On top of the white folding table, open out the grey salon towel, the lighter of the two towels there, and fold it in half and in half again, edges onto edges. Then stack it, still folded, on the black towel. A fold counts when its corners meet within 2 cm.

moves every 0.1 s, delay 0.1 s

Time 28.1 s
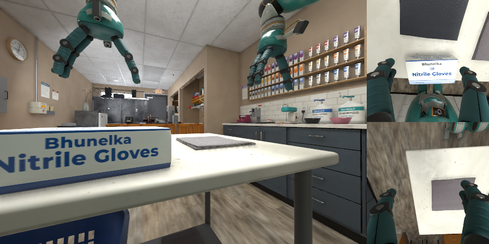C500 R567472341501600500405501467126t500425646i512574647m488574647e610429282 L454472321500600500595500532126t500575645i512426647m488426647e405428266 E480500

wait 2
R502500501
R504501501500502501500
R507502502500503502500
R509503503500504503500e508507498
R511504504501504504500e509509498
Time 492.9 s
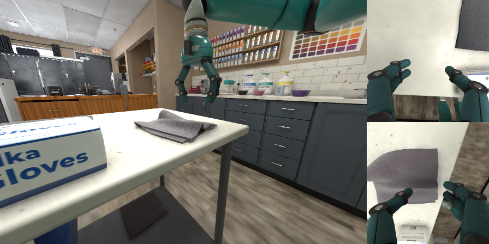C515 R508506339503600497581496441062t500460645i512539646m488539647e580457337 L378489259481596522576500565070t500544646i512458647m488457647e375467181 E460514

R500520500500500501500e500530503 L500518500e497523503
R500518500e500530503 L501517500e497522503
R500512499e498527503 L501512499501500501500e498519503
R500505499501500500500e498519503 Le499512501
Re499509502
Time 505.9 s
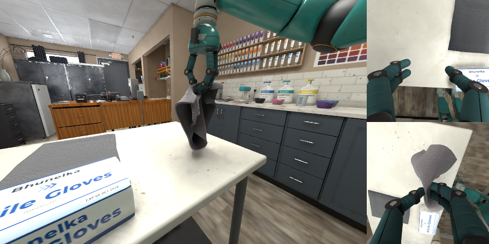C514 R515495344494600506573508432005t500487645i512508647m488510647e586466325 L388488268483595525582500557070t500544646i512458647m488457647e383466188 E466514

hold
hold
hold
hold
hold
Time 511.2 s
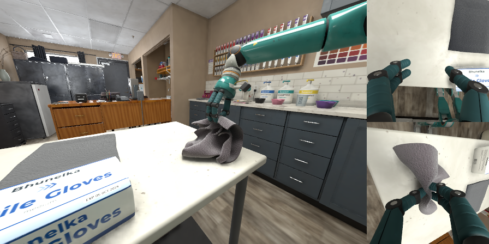C514 R533523356465590476425457450002t500489644i512506646m488509647e604464316 L388488268483595525582500557070t500544646i512458647m488457647e383466188 E466514

R521525513496500507500
R519525512496500505500
R516522510497500504500
R512517508498500503500
R509513506499500502500
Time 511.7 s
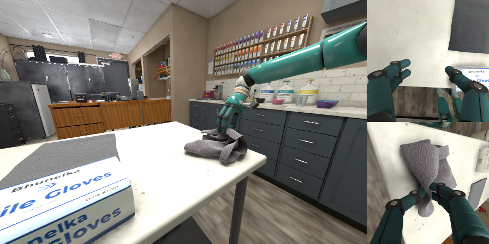C514 R543536362455584470430446453002t500489644i512506646m488509647e605471316 L388488268483595525582500557070t500544646i512458647m488457647e383466188 E466514

R506509504499501502500
R503505502
hold
R500500500
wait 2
R501504501500499498500t500513494i500490495
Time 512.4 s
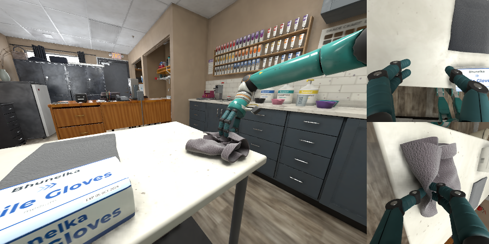C514 R545539364453583469431444454002t500489644i512506646m488509647e604474317 L388488268483595525582500557070t500544646i512458647m488457647e383466188 E466514

R502507502502499496500t500503497i500500498m500498497
R501507502504499494500t500486501i500518501m500515500
R501505502505500492500t500475501i500526501m500525500
R501504501506500490500t500475501i500528500m500527500
R502503502508500489500t500485500i500517499m500516500
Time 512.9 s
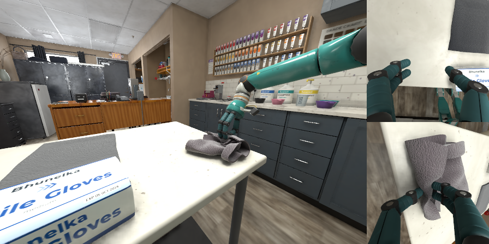C514 R546542365461588473427452451025t500477645i512520647m488520647e604474317 L388488268483595525582500557070t500544646i512458647m488457647e383466188 E466514

R504502503508500489500
R505502503508500488500t500499500i500502500
R506502504508500488500
R507501505508500488500
R509500507508500488500
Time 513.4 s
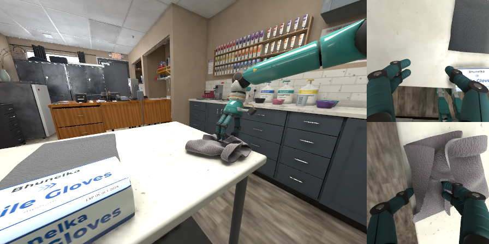C514 R549544367481597486420476445056t500463645i512536646m488536646e604470317 L388488268483595525582500557070t500544646i512458647m488457647e383466188 E466514

R511500507508500489500
R512500508506500491500
R513500508505500492500
R513499509504500494500
R513498510503500496500
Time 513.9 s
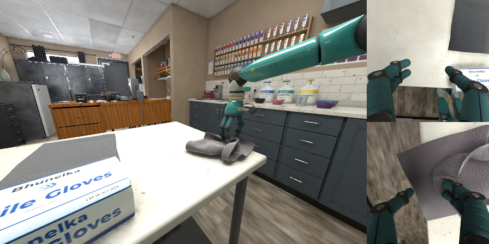C514 R555544371500600499417499444056t500463645i512536646m488536646e603468317 L388488268483595525582500557070t500544646i512458647m488457647e383466188 E466514

R514498510
R514497509500500499500i500499500
R513494508
R509489506
R504482503500500501500
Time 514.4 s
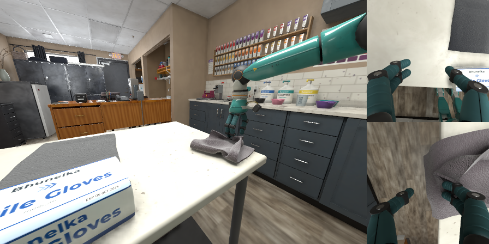C514 R563542376504600501417504444056t500463645i512536646m488536646e604467317 L388488268483595525582500557070t500544646i512458647m488457647e383466188 E466514

R500476500499500502500
R494471497
R487468495499500502500
R477471491
R470476487
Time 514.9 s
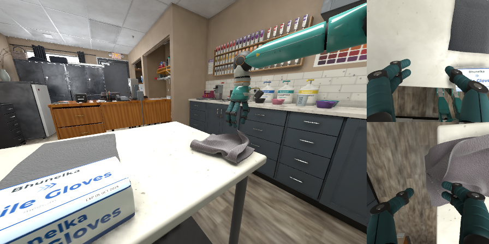C514 R561528375501600500417501444056t500463645i512536647m488536646e604463316 L388488268483595525582500557070t500544646i512458647m488457647e383466188 E466514

R464480484499500500500
R462481484
R462482483
R463483483
R468485486
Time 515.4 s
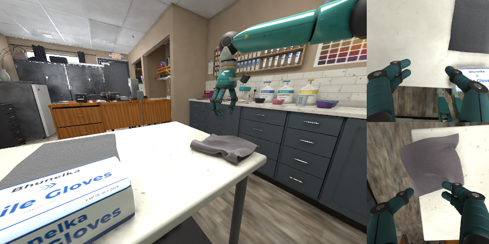C514 R542517367500600499417500444056t500463645i512536647m488536646e598461319 L388488268483595525582500557070t500544646i512458647m488457647e383466188 E466514

R475488489
R482492492
R487494494
R494497497
R498499499
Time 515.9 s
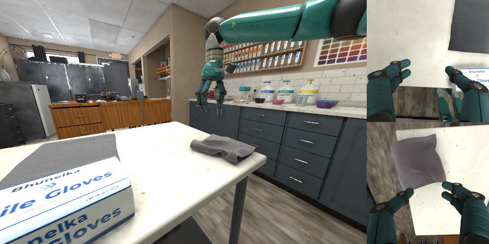C514 R530511362501600499417500444056t500463645i512536647m488536646e592461322 L388488268483595525582500557070t500544646i512458647m488457647e383466188 E466514

hold
hold
R504509499500498500500
R509520498500496500500
R514529497500494500500
R516533497501493500500e516503493
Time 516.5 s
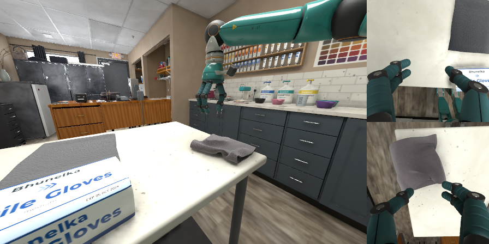C514 R531515361501600499419500441056t500463645i512536647m488536646e593462322 L388488268483595525582500557070t500544646i512458647m488457647e383466188 E466514

R517535496501493500500
R517534496500493501500
R514530497500494501500
R511524497500495500500
R508517498500496500500
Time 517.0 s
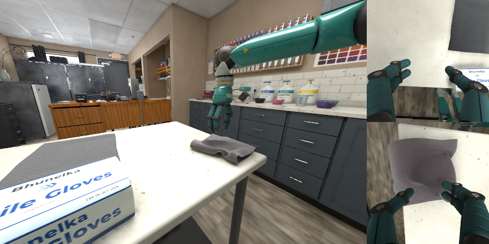C514 R539533359500600500427500432056t500463645i512536647m488536646e601465318 L388488268483595525582500557070t500544646i512458647m488457647e383466188 E466514

R506511499
R503506499501499500500
hold
R500500500
hold
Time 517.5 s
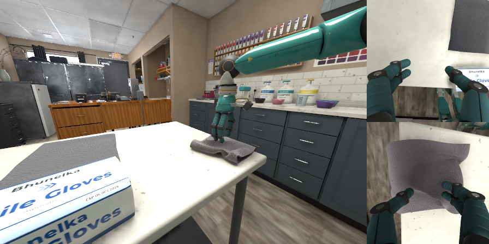C514 R542538358500600500430500429056t500463645i512536647m488536646e603466317 L388488268483595525582500557070t500544646i512458647m488457647e383466188 E466514

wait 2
R500501500
R500503500
R500505500
R500506500
R500505500
R500505500
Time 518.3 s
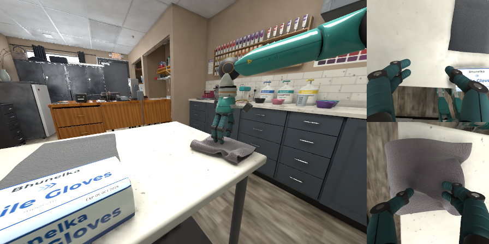C514 R542540358500600500430500429056t500463645i512536647m488536646e603466318 L388488268483595525582500557070t500544646i512458647m488457647e383466188 E466514

R500505500
R500505500
R500505500
R500506500
R500506500
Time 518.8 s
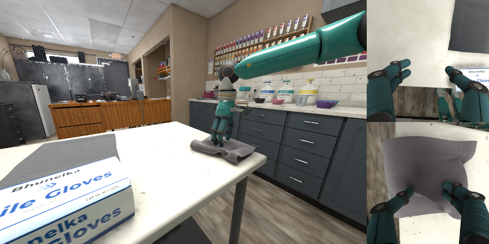C514 R542543358500600500430500429056t500463645i512536647m488536646e602468318 L388488268483595525582500557070t500544646i512458647m488457647e383466188 E466514

R500505500
R500505500499499500500
R500505500
R500505500
R500506500
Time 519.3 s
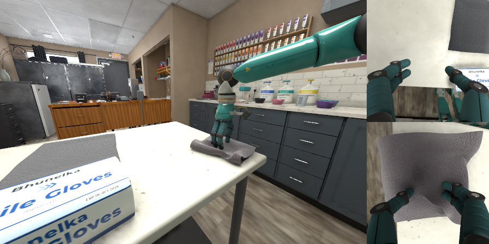C514 R542546358500600499430499428056t500463645i512536646m488536646e602469318 L388488268483595525582500557070t500544646i512458647m488457647e383466188 E466514

R500500500
hold
Ri500501500
hold
Rt500501501
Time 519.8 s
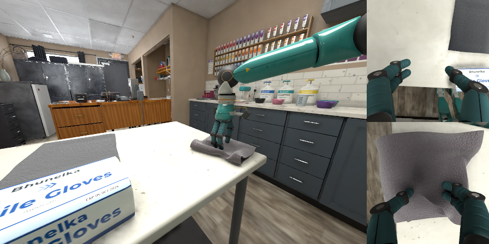C514 R542546358500600499430499428056t500462645i512536646m488536646e602469318 L388488268483595525582500557070t500544646i512458647m488457647e383466188 E466514

Ri500501501
hold
R500500500t500501500
R498500500500499500500m500500501
R491501500500495500500
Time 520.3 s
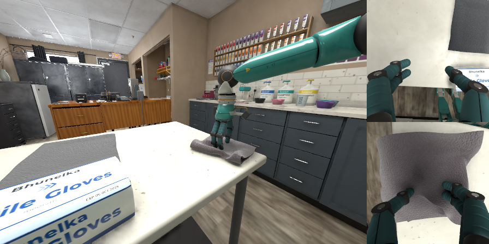C514 R542546358500600499430500428056t500463646i512536647m488536646e602469318 L388488268483595525582500557070t500544646i512458647m488457647e383466188 E466514

R483502500500491500500
R476502499500487500500t500500499
R472501499501484500500m500501500
R470502499501483500500
R470502499500483500500i500501500
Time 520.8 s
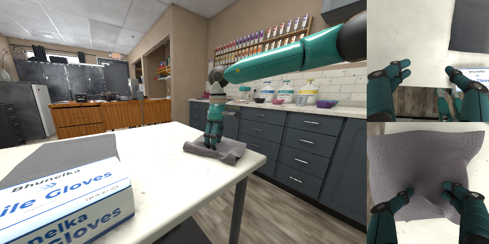C514 R533546358500600500445500416055t500463645i512536647m488535647e595472322 L388488268483595525582500557070t500544646i512458647m488457647e383466188 E466514

R471501500500483500500
R473502502500483500500m500502500
R476502504500483500500
R478502505501483500500
R479502507501483500500t500500501
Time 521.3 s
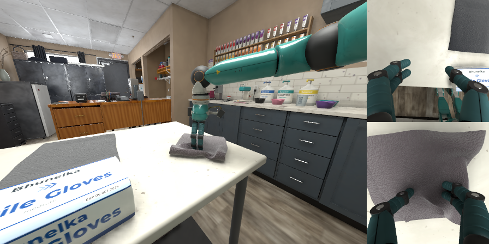C514 R518546359500600499474500404056t500463645i512537647m488536647e584476326 L388488268483595525582500557070t500544646i512458647m488457647e383466188 E466514

R480502508500483500500
R481502508500483500500i500499500
R481502508501483500500t500499500
R480502509501483500500i500498499
R480502509500483500500
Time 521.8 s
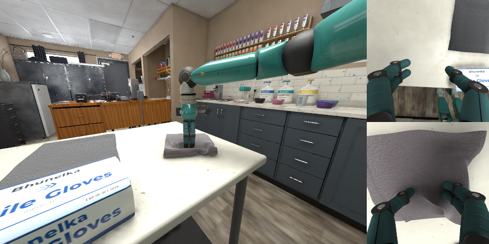C514 R508546363500600500505500400056t500464646i512537647m488537647e573478328 L388488268483595525582500557070t500544646i512458647m488457647e383466188 E466514

R481502508500483501500m500499500
R481502508500483501500
R481502508501483500500
R482502508501483500500
R484502507500486500500i500498501
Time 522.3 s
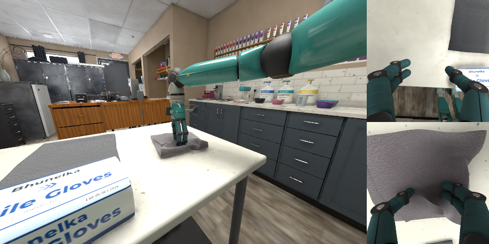C514 R498546368500600500536500407056t500463645i512536646m488536647e560480329 L388488268483595525582500557070t500544646i512458647m488457647e382466188 E466514

R487502505500489500500
R491502503500492500500t500499500
R494502503500495500500
hold
R498502501501499501500
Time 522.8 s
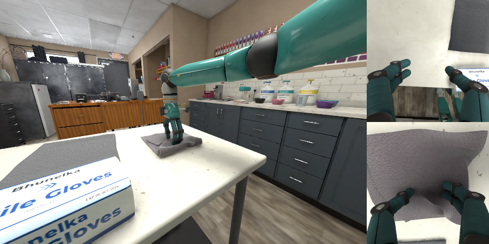C514 R492545370500600500552499415056t500463645i512536647m488536647e552480328 L388488268483595525582500557070t500544646i512458647m488457647e383466188 E466514

Rm500499500
hold
R500498500500500500500t500496501i500501500m500501500
R500489500
R499479500500499500500t500496500m500502500
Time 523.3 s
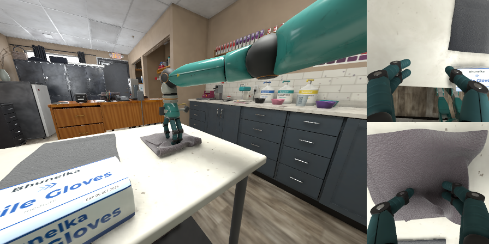C514 R492545370500600500553500415057t500463646i512536647m488536647e553480328 L388488268483595525582500557070t500544646i512458647m488457647e383466188 E466514

R499468499t500499500i500501500
R499462498t500501499i500501500
R500460498
R499463497
R500468497
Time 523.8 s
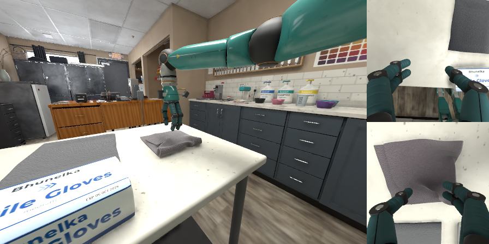C514 R491528370500600500554500416060t500460645i512537647m488538647e554472329 L388488268483595525582500557070t500544646i512458647m488457647e383465188 E466514

R500475498
R499482498
R499489499
R500495500
hold
